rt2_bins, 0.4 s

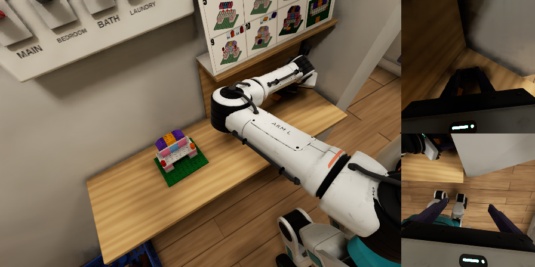R 299 -197 282, 0 0 -100, 0 -100 0, 128. L 552 -53 24, 43 -40 -81, -68 -73 0, 45. Base. Camera 81 463 652, 56 -13 -82, -39 -91 -13

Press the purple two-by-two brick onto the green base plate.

0 128 128 128 128 128 128 0 128 128 128 128 128 126 235 128 128 128
